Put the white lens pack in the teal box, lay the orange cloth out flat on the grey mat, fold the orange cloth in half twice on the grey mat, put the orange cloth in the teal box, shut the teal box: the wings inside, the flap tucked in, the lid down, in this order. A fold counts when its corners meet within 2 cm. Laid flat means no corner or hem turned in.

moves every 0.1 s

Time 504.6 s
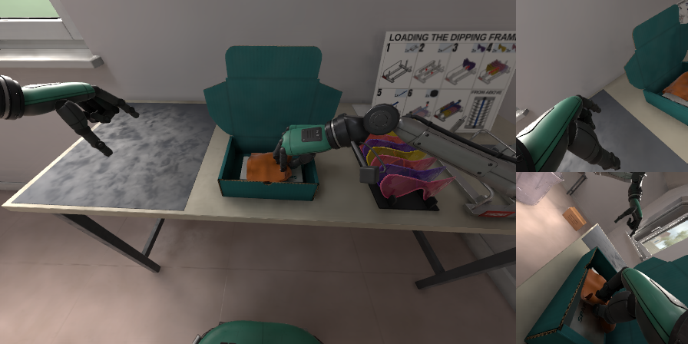C548 R516583330478593528403476504000t516535625i525549625m507550626r490543556l478542551e611553261 L426555329527594519476526406061t515505625i515402626m507457574r490460566l479461559e377558230 E503534

R500499499t499487499i500521501m500519500r500498507l501498507
Rt499480499i501526500m499524500r500499505l501498505
R501498500i499520500m500519500r500499504l500499503
R501497500i499512499m500512499r500500502l500500502
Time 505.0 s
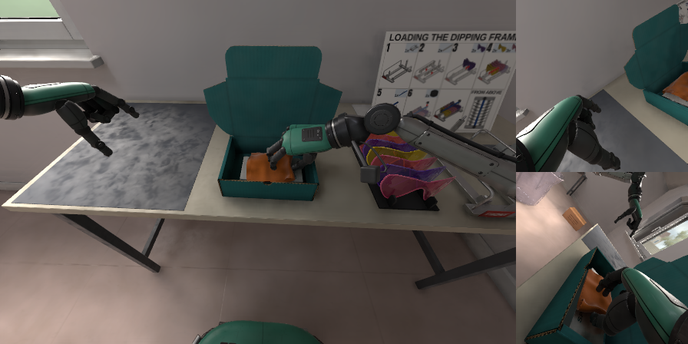C548 R516582329478593528403476504041t515518624i525574626m506574626r490540562l479540556e611553261 L426555329527594519476526406061t515505625i515402626m507457574r490460566l479461559e377558230 E503534

Rl500500502
R500498499r500500502
Rr500500502l500500502
Rr500500502
Rr500500502
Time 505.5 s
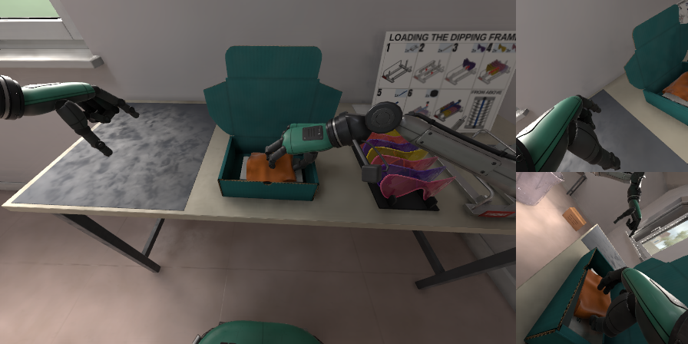C548 R516582329478593528403476504047t515515624i524578625m507578625r490540565l478540559e611553261 L426555329527594519476526406061t515505625i515402626m507457574r490460566l479461559e377558230 E503534

hold
hold
R501496500
R502491499499501501500
R503486498498503502500
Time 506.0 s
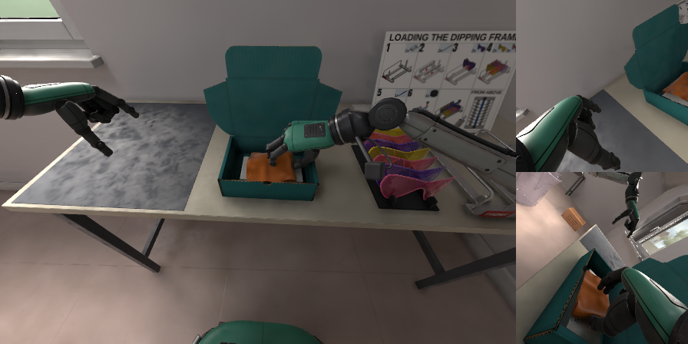C548 R517579329477593527403475506047t515515624i524578625m507578625r490540566l478540560e611552261 L426555329527594519476526406061t515505625i515402626m507457574r490460566l479461559e377558230 E503534

R505483498498504502500
R507481498498506503500
R509480498497508504500
R511481499497509504500
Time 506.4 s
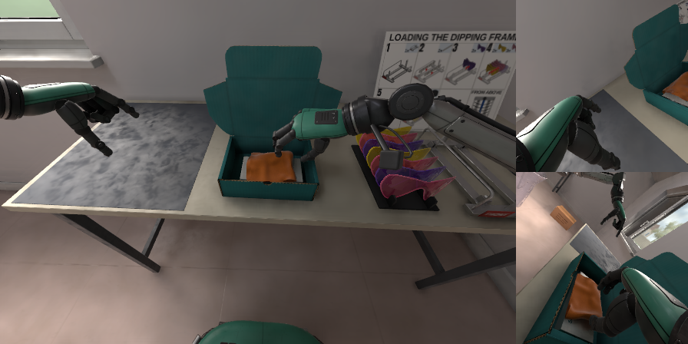C548 R520571328475593526406470516047t515515624i524578625m507578625r490540566l478540560e614549258 L426555329527594519476526406061t515505625i515402626m507457574r490460566l479461559e377558230 E503534

R512482499498510504500
R514483500498510504500
R515485500498510505500
R515486500498511505500
